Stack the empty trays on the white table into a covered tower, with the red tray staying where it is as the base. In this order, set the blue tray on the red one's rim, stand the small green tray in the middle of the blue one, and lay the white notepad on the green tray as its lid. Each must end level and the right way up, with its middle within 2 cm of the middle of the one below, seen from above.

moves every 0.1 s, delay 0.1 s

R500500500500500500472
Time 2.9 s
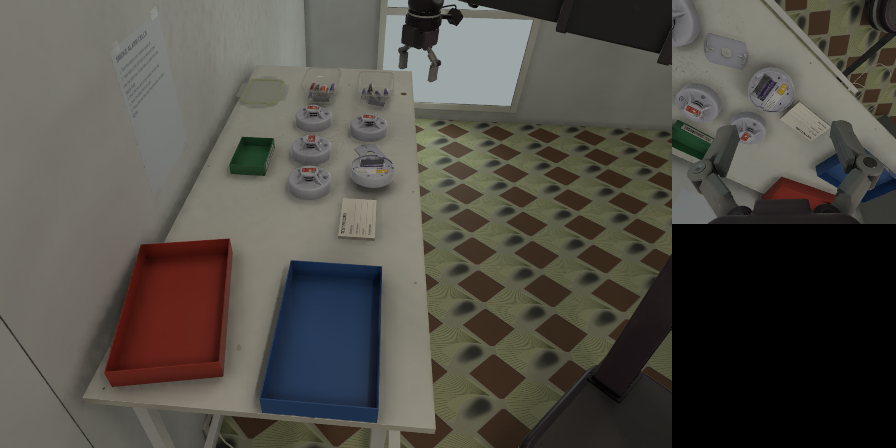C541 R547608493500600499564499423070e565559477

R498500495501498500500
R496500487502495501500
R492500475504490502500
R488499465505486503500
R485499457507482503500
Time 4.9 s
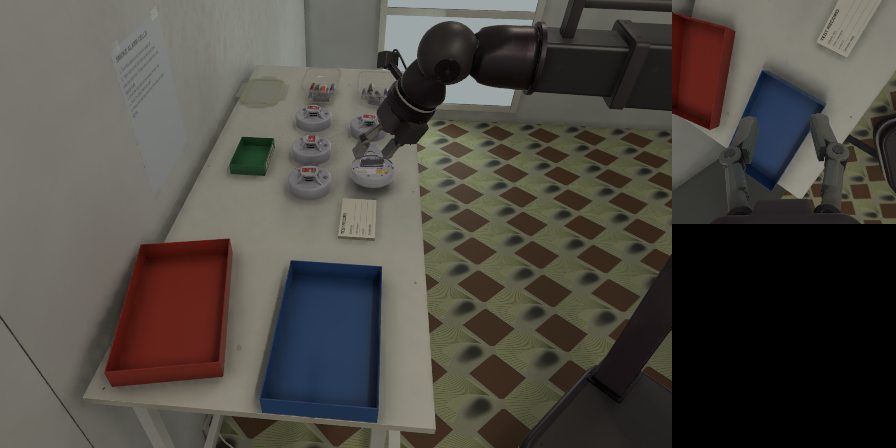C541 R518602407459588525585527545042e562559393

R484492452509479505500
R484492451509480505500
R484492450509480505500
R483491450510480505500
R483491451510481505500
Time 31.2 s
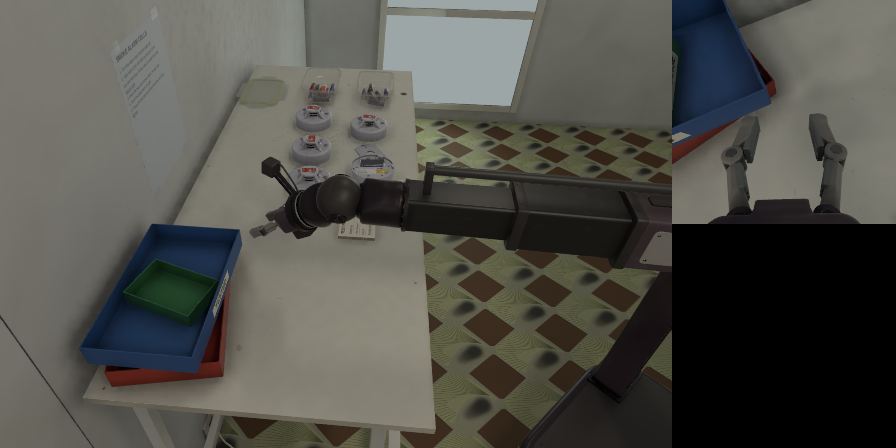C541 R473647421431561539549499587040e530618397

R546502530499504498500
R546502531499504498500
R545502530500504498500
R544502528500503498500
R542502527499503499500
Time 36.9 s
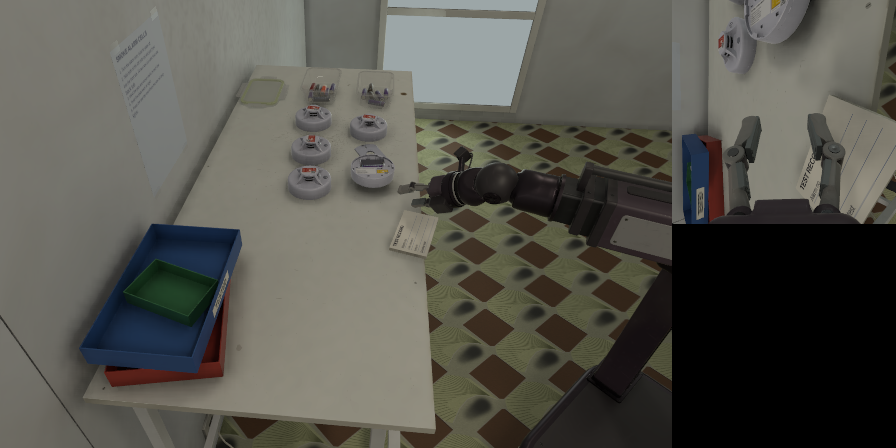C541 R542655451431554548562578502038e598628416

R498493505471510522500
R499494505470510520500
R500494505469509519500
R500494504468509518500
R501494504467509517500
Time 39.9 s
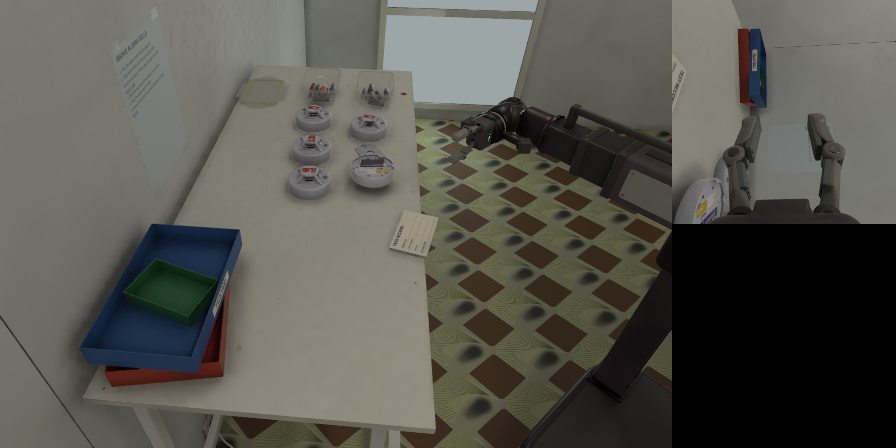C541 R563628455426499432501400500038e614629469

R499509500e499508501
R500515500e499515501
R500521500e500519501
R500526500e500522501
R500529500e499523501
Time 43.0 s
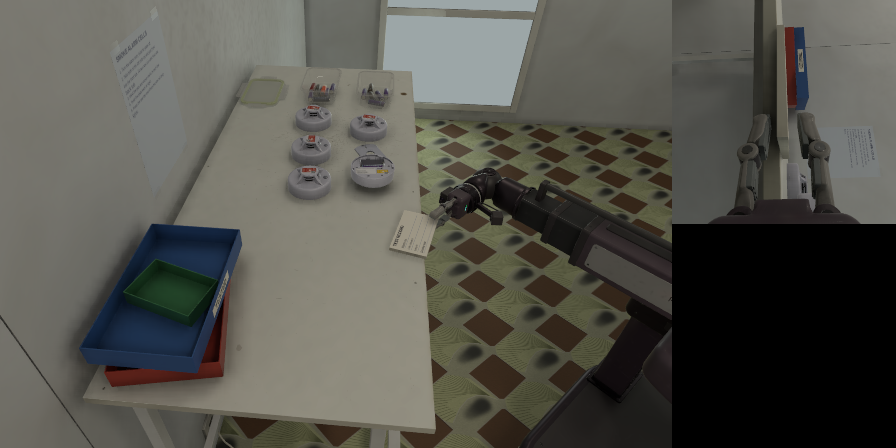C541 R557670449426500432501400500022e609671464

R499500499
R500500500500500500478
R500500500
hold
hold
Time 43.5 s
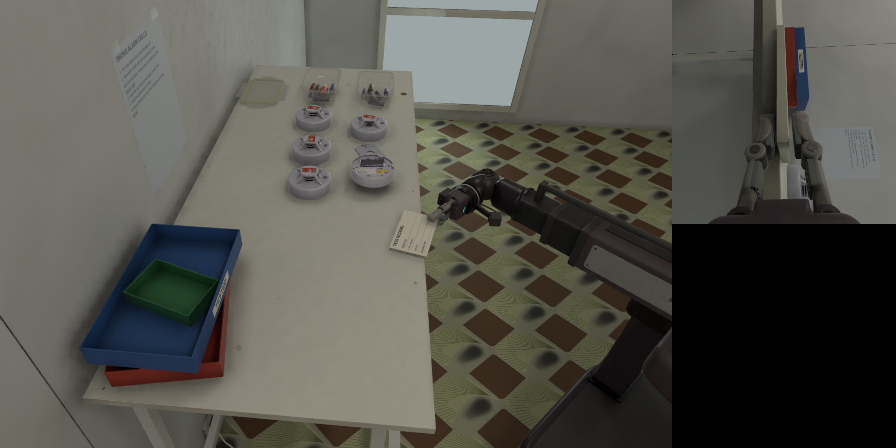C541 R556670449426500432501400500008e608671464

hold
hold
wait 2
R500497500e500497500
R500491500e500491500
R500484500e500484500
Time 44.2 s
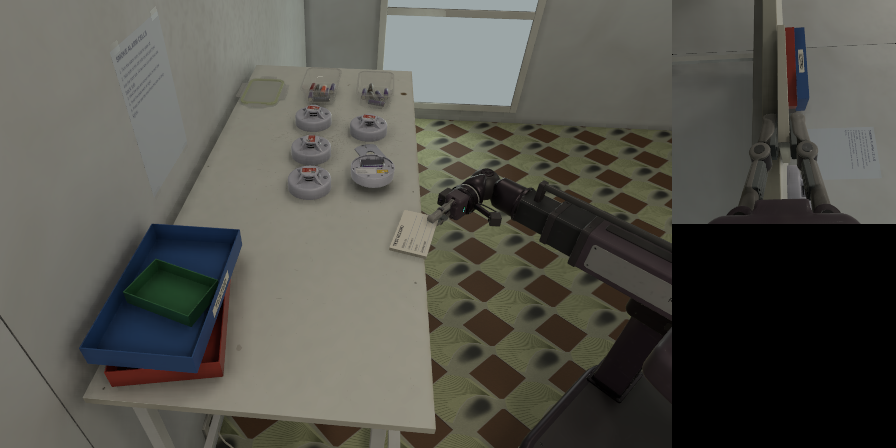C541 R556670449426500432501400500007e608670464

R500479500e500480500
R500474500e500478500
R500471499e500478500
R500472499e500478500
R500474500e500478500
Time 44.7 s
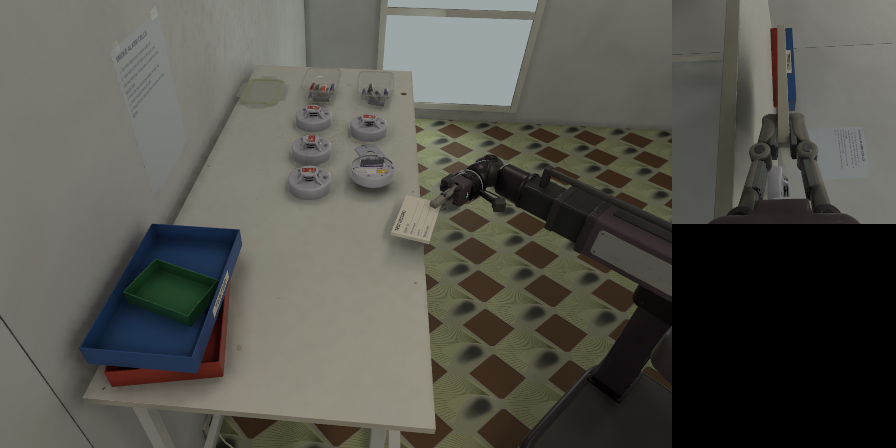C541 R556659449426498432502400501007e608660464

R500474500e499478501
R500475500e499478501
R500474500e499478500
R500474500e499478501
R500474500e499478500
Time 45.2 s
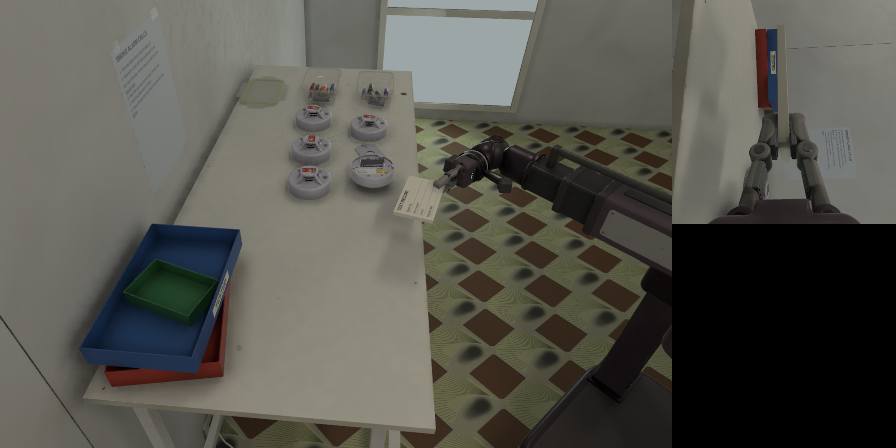C541 R556646449426498432502400501007e609647464

R499474500e499478500
R499475500e499478500
R500475500e500478500
R500478500e500478500
R500483500e500480500
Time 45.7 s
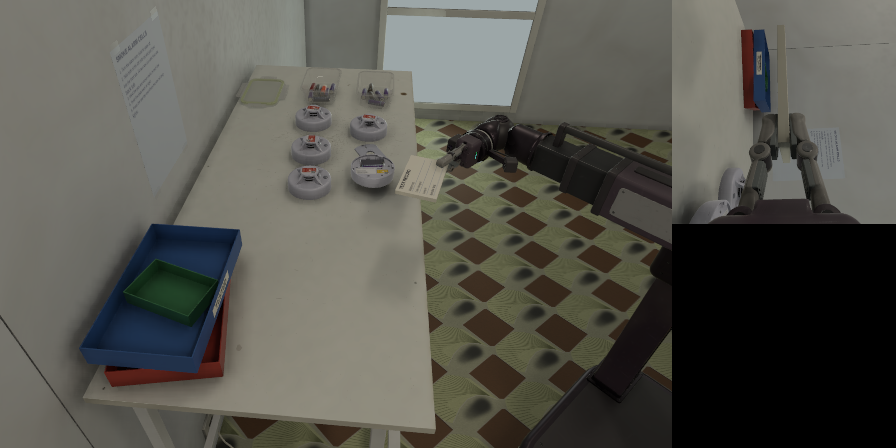C541 R556634449426498432502400501007e608635464

R500490500e500488500
hold
hold
R492501496500499500500
R483502492501498499500
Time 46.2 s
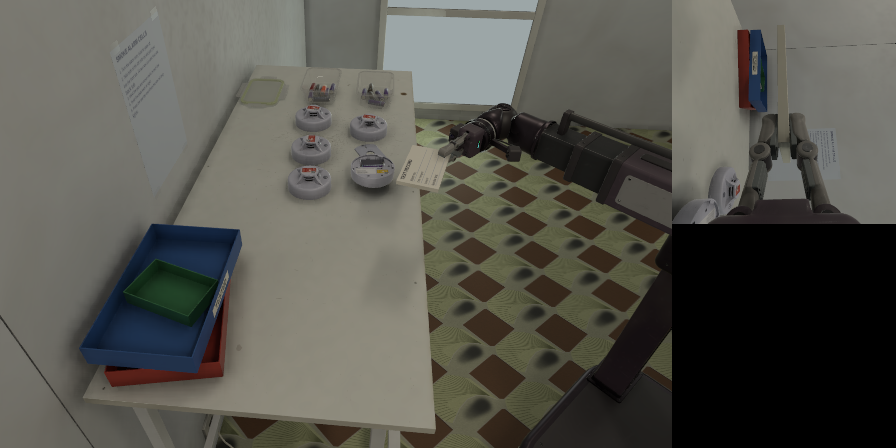C541 R556629449426500432501400500007e608629464

R470503487501497498500
R461504483501496498500
R454505480502495498500
R450505479502495498500
R449505478502495498500
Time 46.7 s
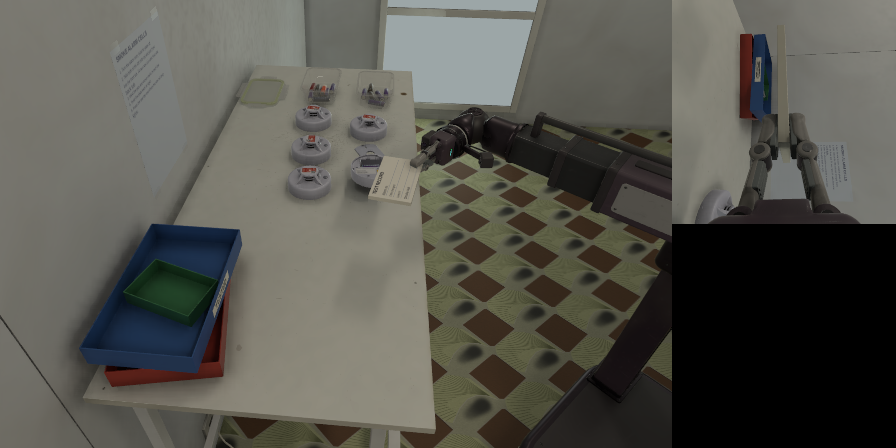C541 R539631441431503428498400497007e591629461

R449505478503494499500
R449504478503494499500
R449504477502495498500
R450505478502495498500
R449505479502495498500
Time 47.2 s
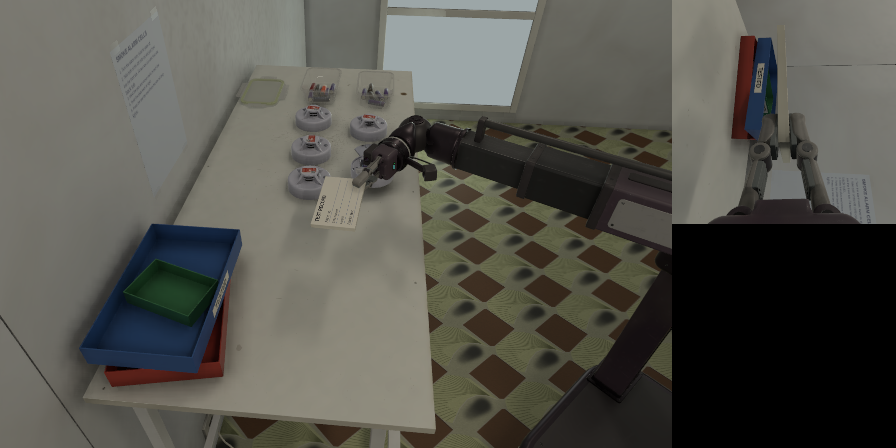C541 R512633429439509421495400493007e563629455

R449505479502495498500
R450504479502495499500
R450504478503495499500
R449505478503495499500
R448505478503494498500
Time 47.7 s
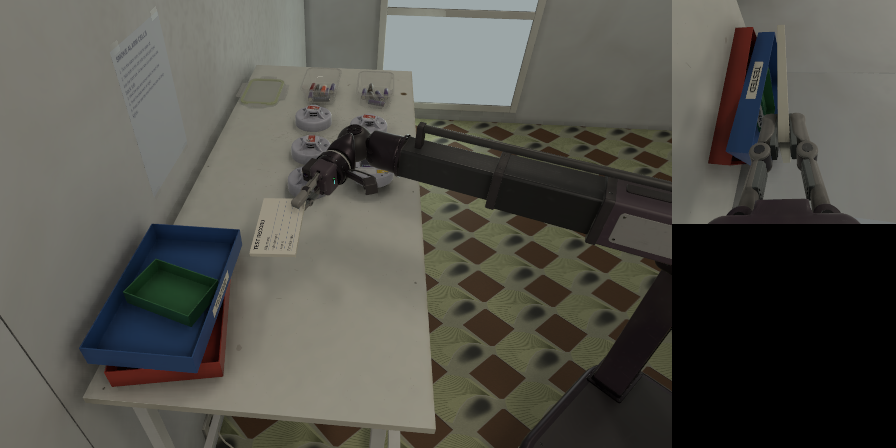C541 R485636418447514416493401488007e533629448

R449505479502494498500
R449505479503495498500
R450505480503495499500
R452504482503495499500
R457504484502496499500
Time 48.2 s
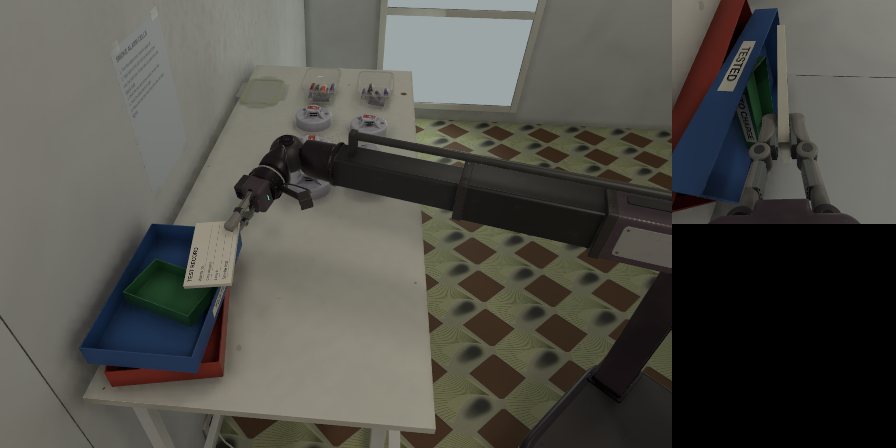C541 R457639406457520412491402482007e501629441

R467503487502497499500
R478502490501498500500
R489500495
R497500499500500500500
hold
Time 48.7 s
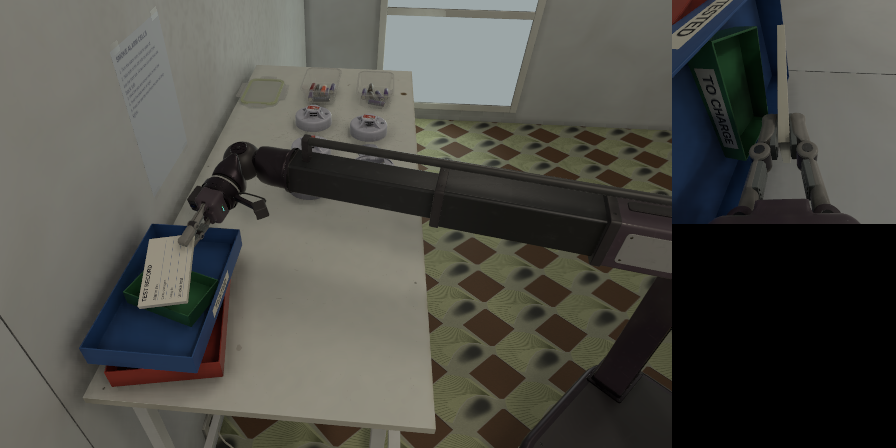C541 R442641400462523411492403478007e484629437

hold
R500504500502500499500
R501508501505500498500
R500508501505500498500
R500506500504500498517
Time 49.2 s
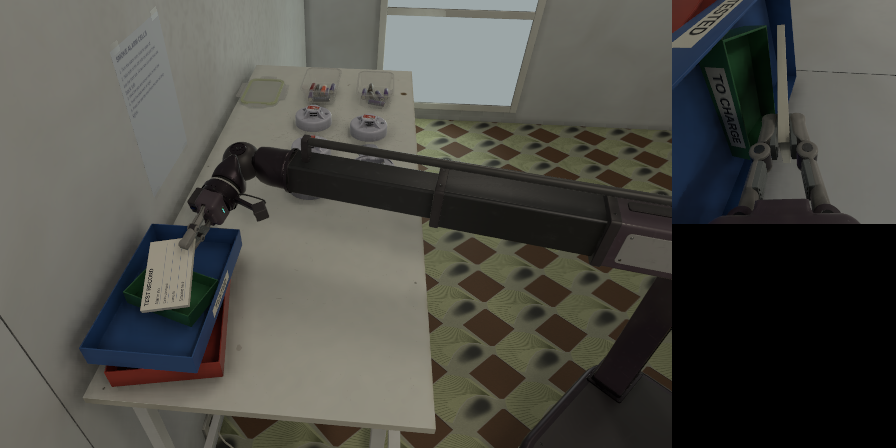C541 R442643400462528412490404474007e484629437

hold
hold
R500500500
R500500500500500500514
R499502500501500500500
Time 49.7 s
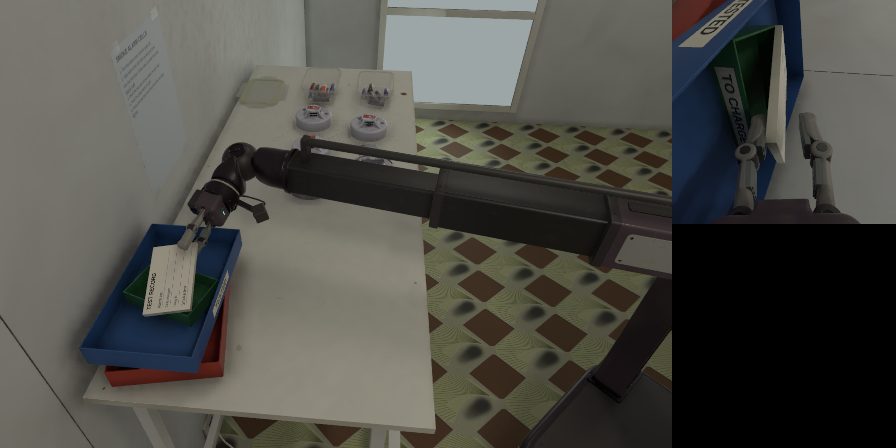C541 R442644400463531412488405472025e483629436

R499505499503500499523
R499507498504500498500
R499508498505500498518
R499508499505500498500
R500507499504500498500
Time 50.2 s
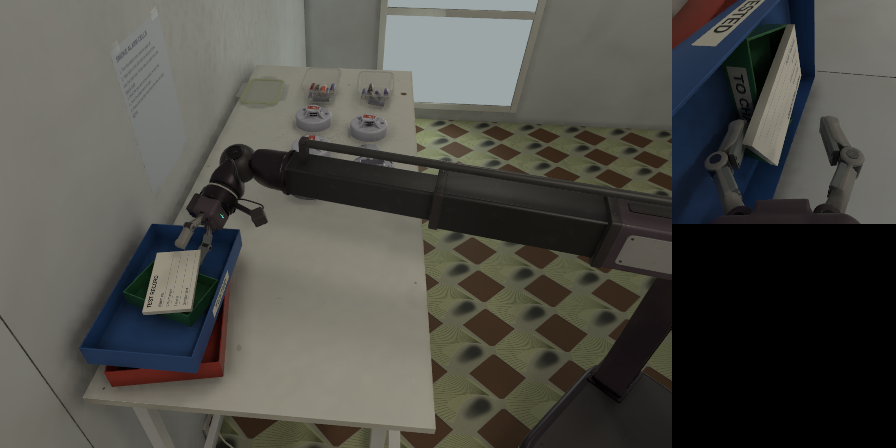C541 R441647400463537415486407466060e483629435

R500505499503500499500
hold
hold
hold
R504498502499500500500
R508495505497500501500
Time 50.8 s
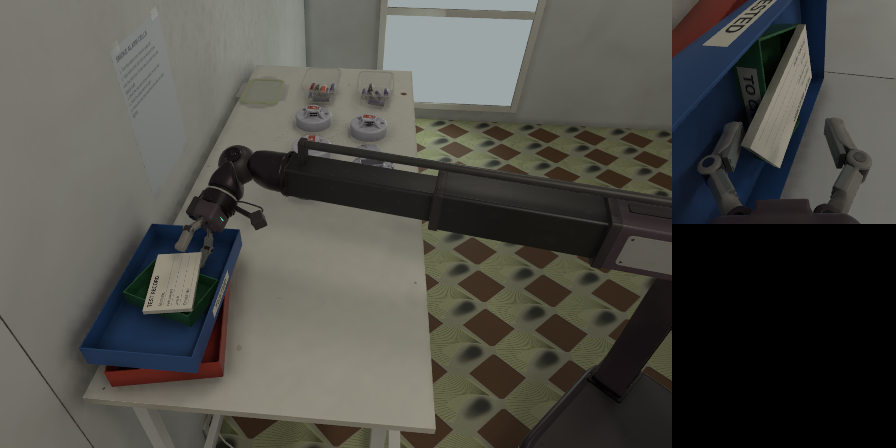C541 R441649400464540416485408463062e482629434

R511490508494500502500
R514485510491500504500
R518479513488500505500
R522475515486500506500
R525475517486500506500
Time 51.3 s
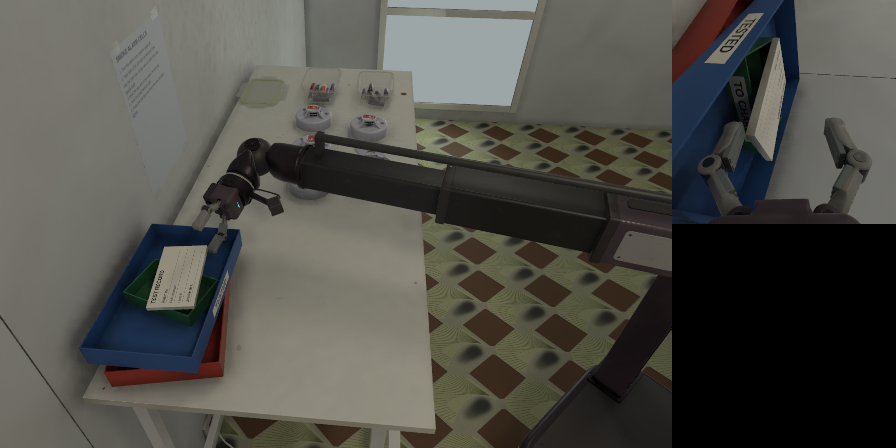C541 R449641405462525411491403477062e490629440

R526476519487500505500
R522479518489500505500
R518483514491499504500
R513488510494499503500
R508492506496500502500
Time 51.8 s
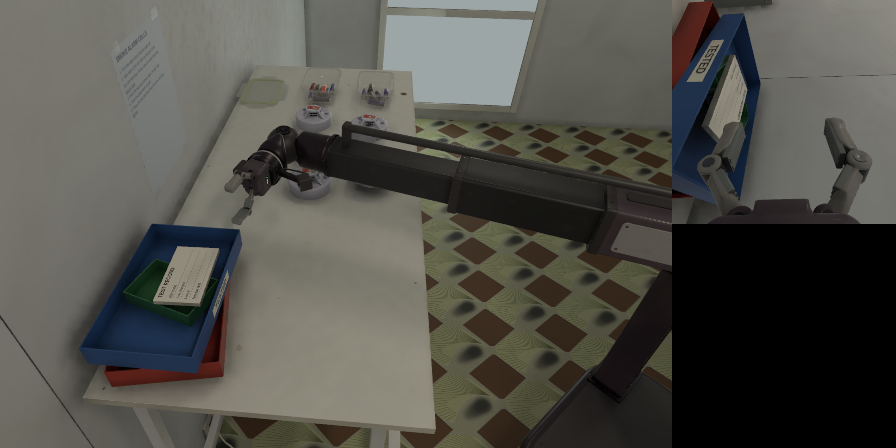C541 R461631414461503408499400497062e502629449

R504495503
R501498501499500500500
hold
hold
R500498500
R500491500e500491500
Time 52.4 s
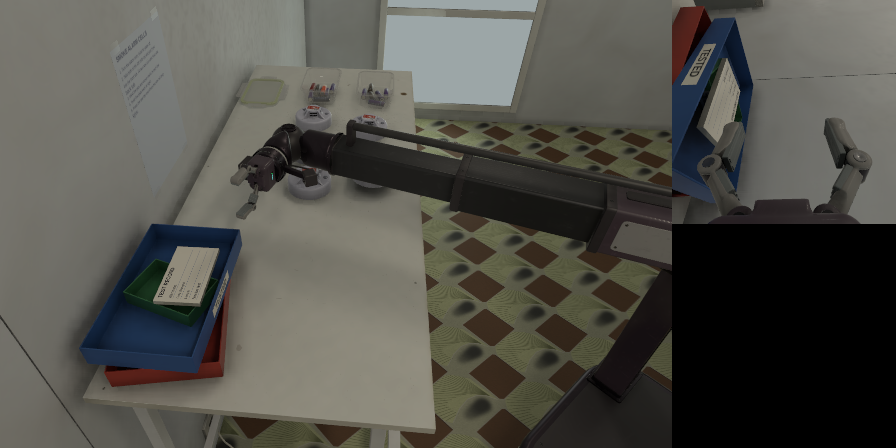C541 R462629415461500408500400500062e504629451

R500483500e500483500
R500476500e500479500
R500472500e500477500
R500472500e500477500
R500476500e500478500
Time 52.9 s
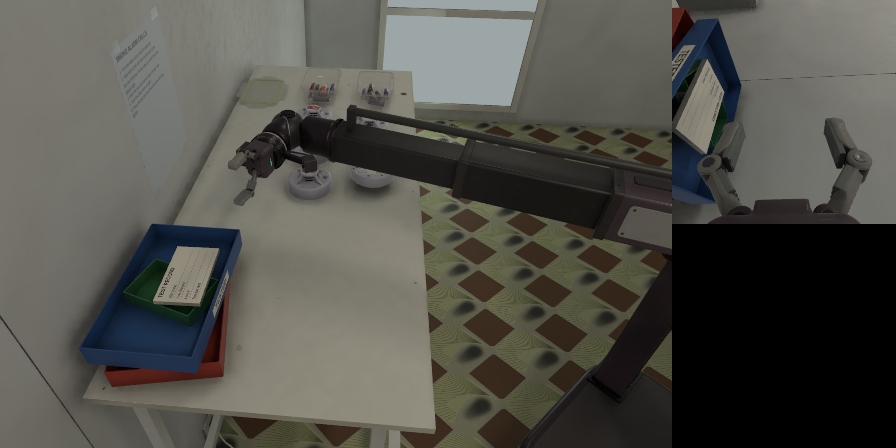C541 R462620415461499408501400501062e504621451

R500482500e500479500
R500491500
hold
hold
hold
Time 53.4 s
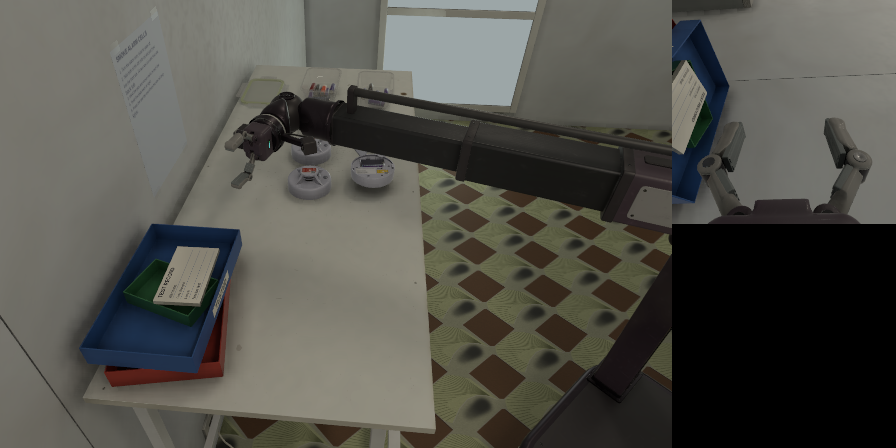C541 R462613415461500408500400500062e504613451

hold
R500502500500501495466
R499505499499503490500
R498508498498506484500
R497512497498509478500
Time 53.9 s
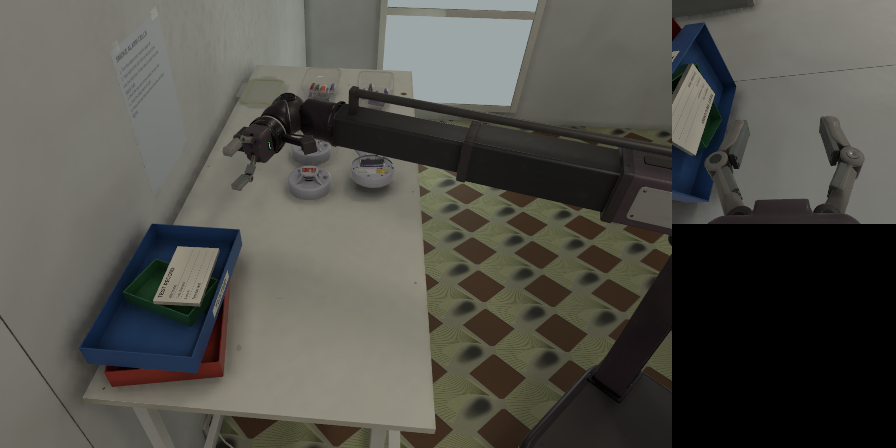C541 R462614415458503409491400501051e505613450

R496515496497511473500
R495517496496513471500
R494518496495514471500
R494518496494515471500
R494518495494517471500
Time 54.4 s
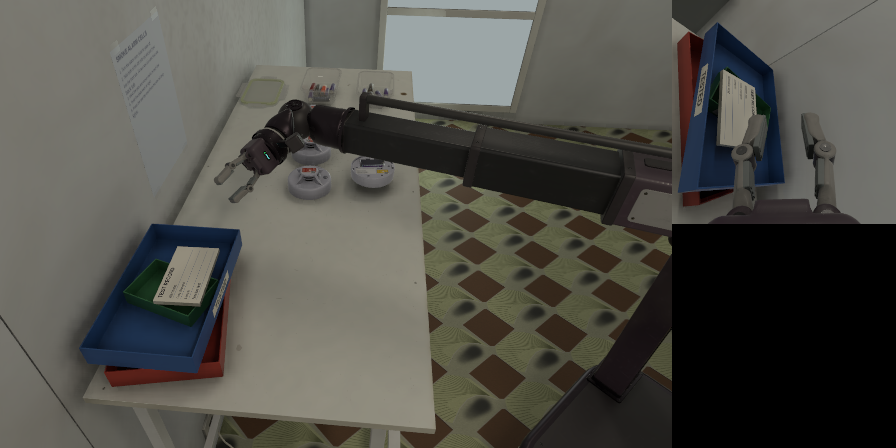C541 R459622413445520419446418516028e509613444

R494519495494518472500
R494519496493519474500
R494520496493521475500
R494519495493522475500
R494519495493522476500
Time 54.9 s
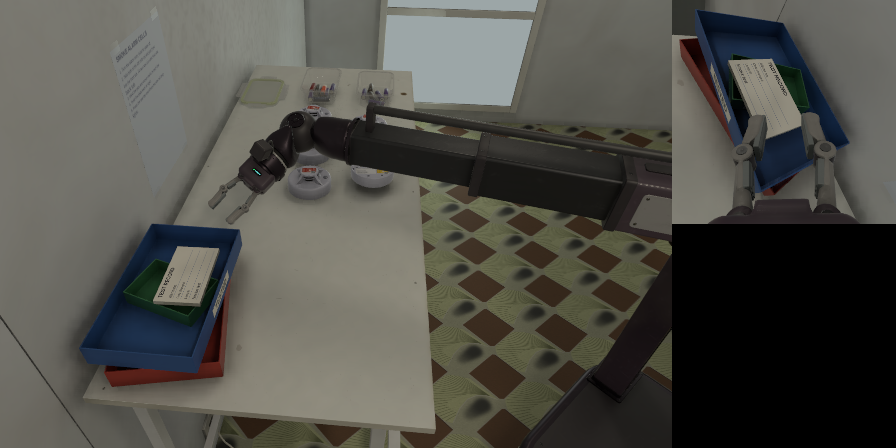C541 R456633411434541437425455549028e511613435

R493519496493523477500
R494520496493524478500
R495518496494523480500
R495515495496521483500
R496512497497516487500
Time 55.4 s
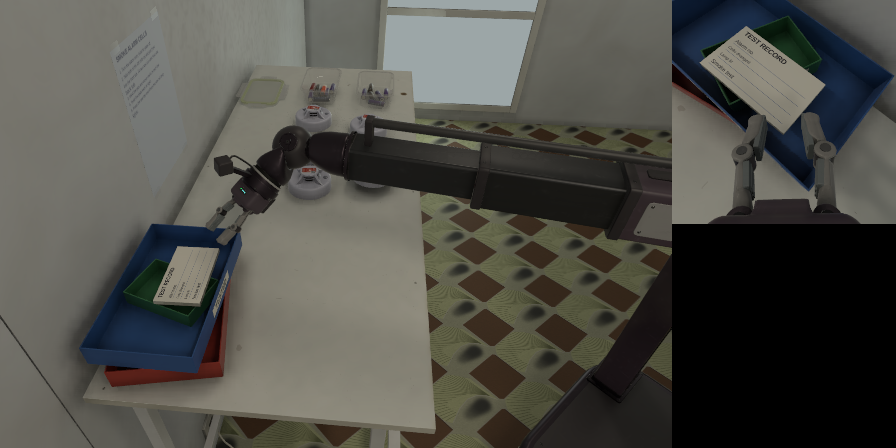C541 R452642409433562458442491581028e510613424

R498508498498511492500
R499504499499506496500
hold
hold
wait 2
R501503498501500498500
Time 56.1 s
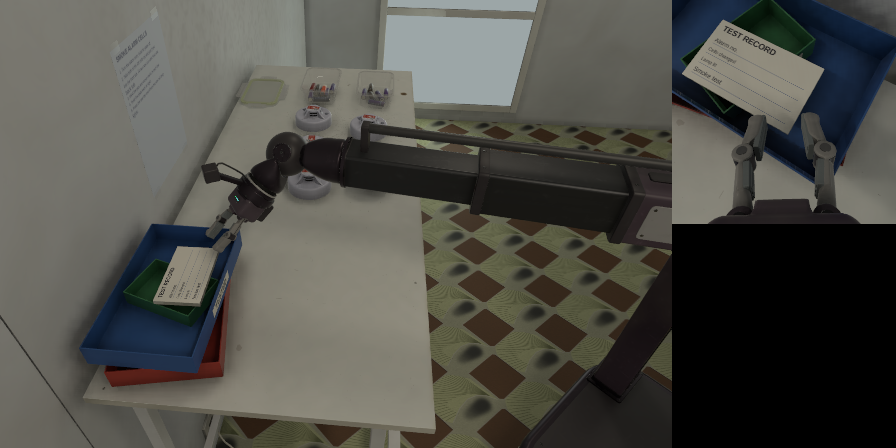C541 R451645408435568466453499588028e508613418

R501506497502500496500
R501508498502500495500
R500508499503500494500
R499507499503500494500
R499505499502500496500
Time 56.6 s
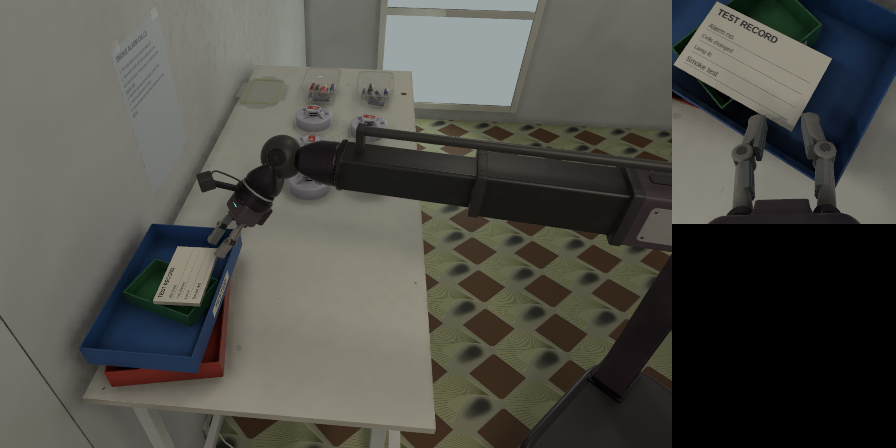C541 R452649407440574469453499588028e506613417

R499504499502500497500
R499503498
R497502497501500498500
R497501496
R496500495
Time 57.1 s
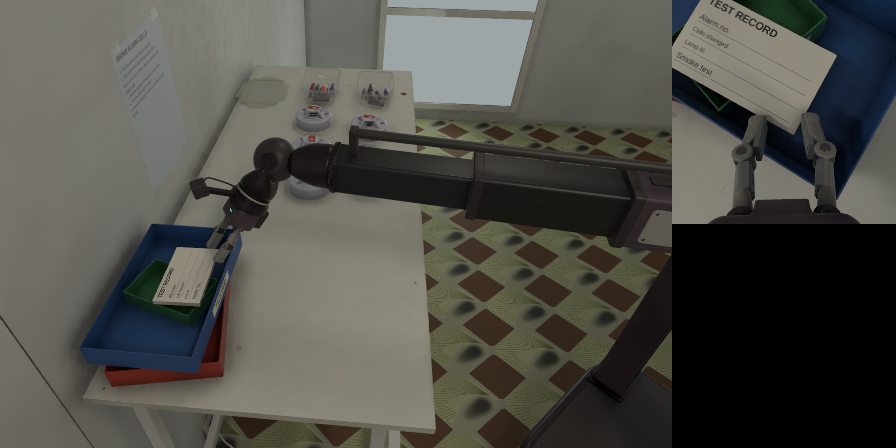C541 R451650406444578471453499588028e503613415

R495500495
R493501495
R493501495
R494500494
R494499494
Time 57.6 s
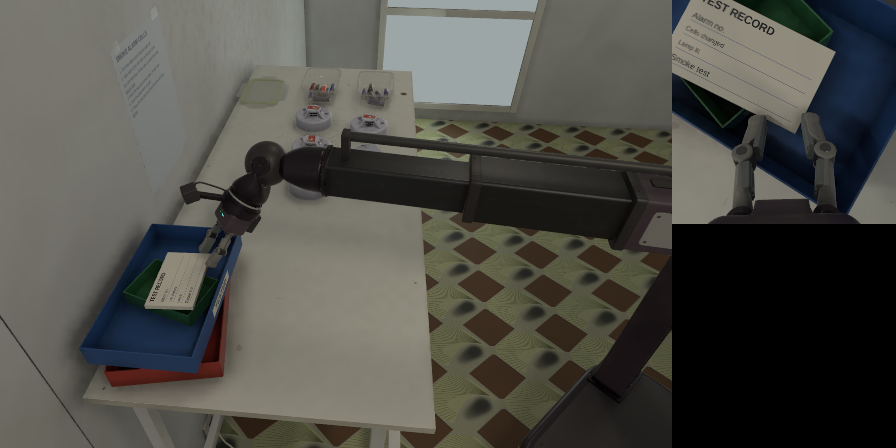C541 R448651403444578471453499588028e500613413

R494500495
R495500496
R497500497
R498500498
hold
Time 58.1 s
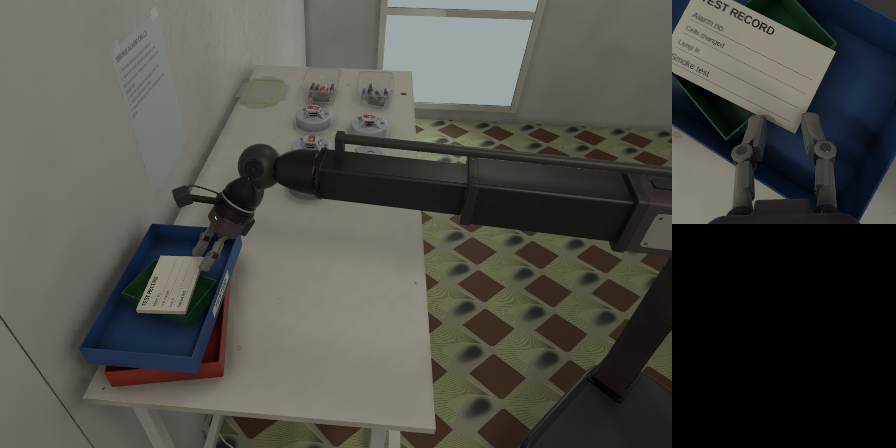C541 R445651401444578471453499588028e498613411

hold
hold
R501499500
R502498501499500501500
R502495502498500504500
R503492503497500507500
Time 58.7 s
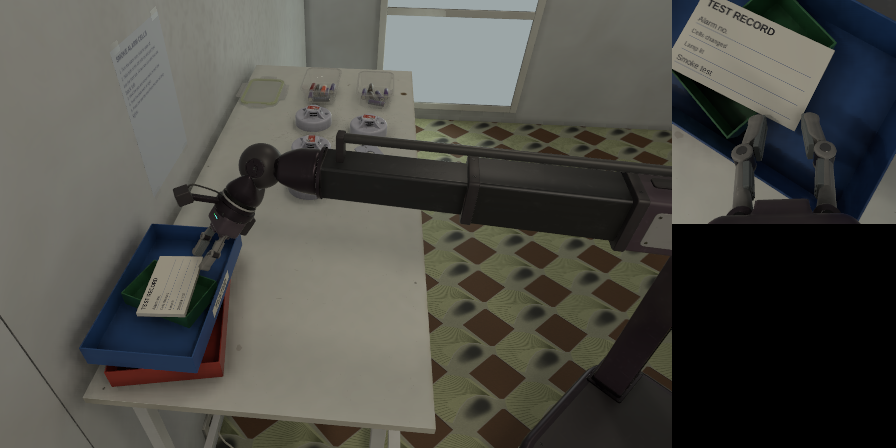C541 R446650401443577471453499588028e498613411

R505487505495500510500
R507482506493500513540
R510482509493500512540
R514484512494500511540
R517486515495500510500
